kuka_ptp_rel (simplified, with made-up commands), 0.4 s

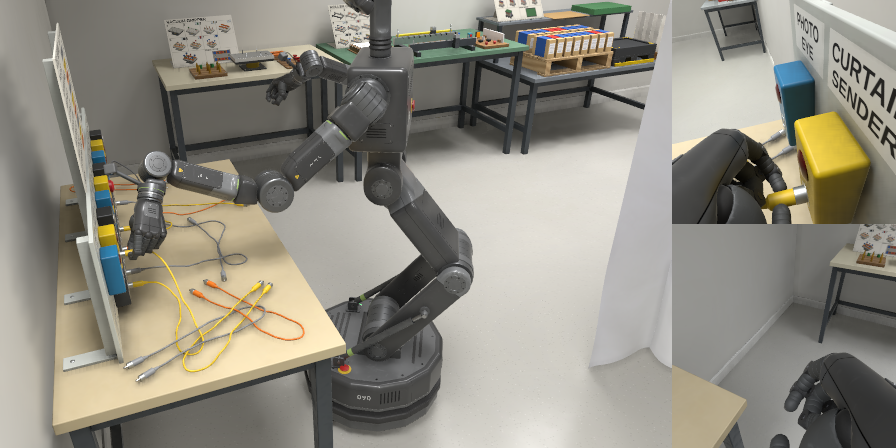R joints 22 63 -15 138 34 -90 106, 427 -304 237, 43 36 -83, 64 -77 0, 12, tips 17 28 106, 17 66 108, 6 44 74, -10 40 66, -21 39 60. L joints 46 27 17 64 -35 -92 99, 502 659 164, 38 30 -88, 60 -80 -1, 1, tips 14 -35 105, 18 -57 107, 7 -45 63, -10 -43 55, -22 -42 51. Torso joints 330. Base. Camera -183 1712 880, 16 -86 -48, -98 -17 -2

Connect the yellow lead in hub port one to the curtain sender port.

R: PTP_REL {A1 -0.21, A2 0.16, A3 0.18, A4 0.10, A5 0.07, A6 0.11, A7 0.08}
R: GRIP(12.5)
L: PTP_REL {A1 -1.73, A2 -0.20, A3 0.64, A4 3.01, A5 0.26, A6 -1.19, A7 -0.80}
L: GRIP(0.0)
